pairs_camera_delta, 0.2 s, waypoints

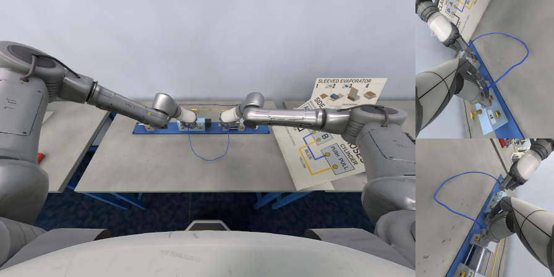R 114 -69 784, 14 27 95, -99 4 13, 0, tips 18 40 123, 19 64 124, 7 48 67, -11 46 60. L -108 -68 783, -14 27 95, -99 -4 -14, 0, tips 18 -40 122, 20 -63 124, 7 -49 66, -11 -47 59. Base. Head 0 53. Camera 713, 0 -59 -80

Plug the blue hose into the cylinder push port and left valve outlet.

R: position x=+1 y=+20 z=+25 rotation rx=+0.0 ry=+1.2 rz=-0.9 thumb thumb_x=+2 thumb_y=+14 thumb_z=-6 index index_x=+2 index_y=-13 index_z=-6 middle middle_x=+0 middle_y=+0 middle_z=+0 ring ring_x=+0 ring_y=+0 ring_z=+0 | L: position x=+1 y=+21 z=+24 rotation rx=+0.0 ry=-1.2 rz=+0.9 thumb thumb_x=+2 thumb_y=-14 thumb_z=-6 index index_x=+2 index_y=+13 index_z=-6 middle middle_x=+0 middle_y=+1 middle_z=+1 ring ring_x=+0 ring_y=-1 ring_z=+0 | base forward=+0 left=+0 turn_left=+0.0
